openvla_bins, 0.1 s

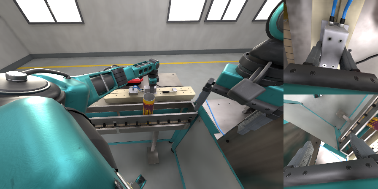R 203 55 258, 0 72 69, -75 -46 48, 94. L 73 -38 758, 0 72 70, -6 -69 72, 44. Camera 1293, 0 -72 -70

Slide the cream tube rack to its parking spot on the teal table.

128 128 128 128 128 128 255 112 129 126 128 128 128 93
